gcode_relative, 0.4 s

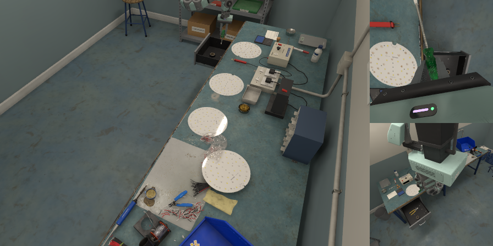R 413 -126 906, 0 0 -100, -100 8 0, 26. Base. Camera 337 -1985 1939, -8 65 -76, 99 12 0

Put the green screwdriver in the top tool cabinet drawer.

G91 G1 X0.0 Y0.0 Z0.0 A0.0 B0.0 C0.0 S0.0
M100 (base) 7.5 46.0 0.9
